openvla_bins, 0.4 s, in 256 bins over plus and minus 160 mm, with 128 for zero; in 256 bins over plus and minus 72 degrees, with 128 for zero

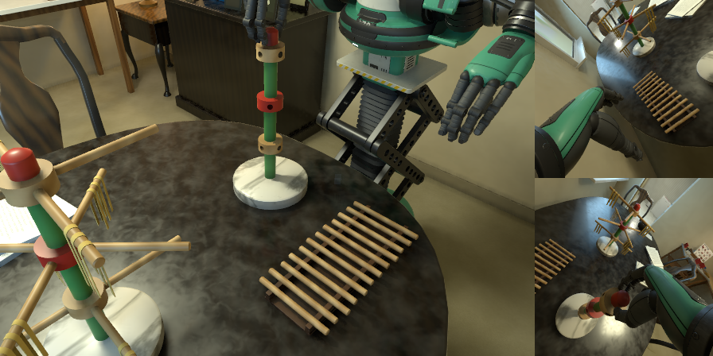R 5 -284 764, 0 79 62, -69 45 -57, 33, tips 14 22 124, 24 71 125, 6 70 125, -10 40 61, -21 39 55. L 328 -98 636, 0 79 61, 78 -39 50, 96, tips 15 12 123, 21 -106 124, 4 -106 125, -13 -107 122, -28 -104 102. Base. Camera 627, 0 -79 -61

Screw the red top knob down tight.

128 128 128 128 61 76 93 128 129 128 127 128 128 128 128 128 128 128 129 128 128 130 128 128 128 128 128 128 255 128 128 128 128 128 128 128 128 128 128 128 128 128 128 128 128 128 128
